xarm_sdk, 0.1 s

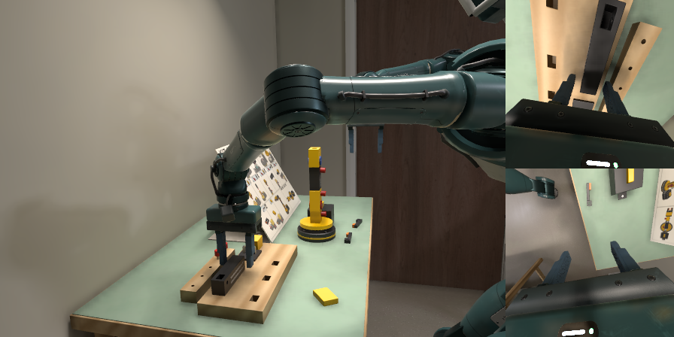R 431 -269 981, 0 0 -100, 95 31 0, 74. L 513 307 813, 0 0 -100, 95 31 0, 52. Base. Camera 3 922 1164, 58 -79 -18, -81 -58 -5
right.set_servo_cartesian([431.5, -269.3, 981.5, 179.8, 0.1, 107.8])
right.set_gripper_position(570)
left.set_servo_cartesian([512.6, 307.0, 812.6, 179.8, -0.2, 108.0])
left.set_gripper_position(398)
base.move(0.0, 0.0, 0.0)

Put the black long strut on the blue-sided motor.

right.set_servo_cartesian([431.6, -269.4, 981.2, 179.9, 0.1, 107.8])
left.set_servo_cartesian([512.5, 307.5, 806.5, 179.7, -0.1, 108.0])
base.move(0.1, 0.0, 0.0)
